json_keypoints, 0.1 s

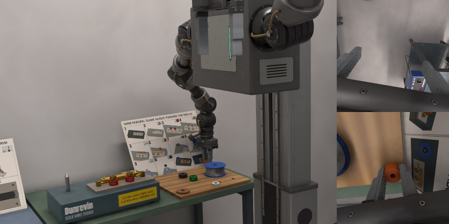R -172 -649 798, 0 0 -100, 20 -98 0, 25. L 411 481 1386, 0 0 -100, 0 100 0, 110. Base. Camera 849 1226 1417, -40 -90 -17, -91 41 -5
{"right": {"points": [-171.5, -649.6, 918.0, -176.1, -627.4, 798.1, -167.0, -671.4, 798.0]}, "left": {"points": [410.8, 481.4, 1506.1, 410.7, 546.4, 1386.1, 410.7, 416.4, 1386.1]}, "base": [0.0, 0.0, 0.000]}

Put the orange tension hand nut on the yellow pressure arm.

{"right": {"points": [-169.3, -648.5, 922.0, -171.4, -638.3, 802.0, -167.2, -658.3, 802.0]}, "left": {"points": [410.8, 481.5, 1506.1, 410.7, 546.5, 1386.1, 410.7, 416.5, 1386.1]}, "base": [0.0, -0.1, 0.000]}
